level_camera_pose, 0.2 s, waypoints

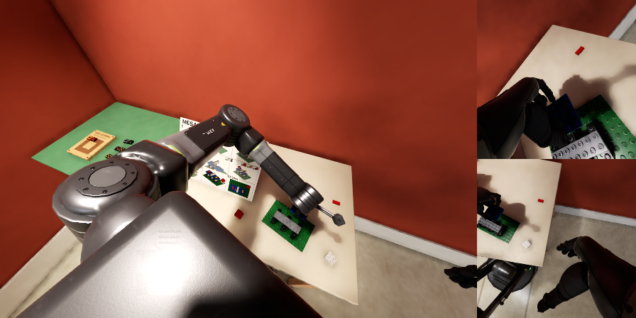R 470 421 -23, -59 77 -25, 46 58 67, 96, tips 15 -12 123, 21 106 124, 4 106 125, -13 107 122, -28 104 102. L 255 633 244, -7 99 -9, -63 -12 -77, 24, tips 16 -20 107, 17 -73 108, 7 -45 63, -10 -43 56, -22 -41 51. Base. Head 40 52. Camera 724, 0 79 62, 100 0 0
R618605244441577475546558567096t500500500i500500500m500500500r500500500l500500500 L564658311493599491437488423024t500500500i500500500m500500500r500500500l500500500 B500500500 E500500

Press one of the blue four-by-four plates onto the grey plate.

L562659304493599491437488424009t500492497i501509497l501501501
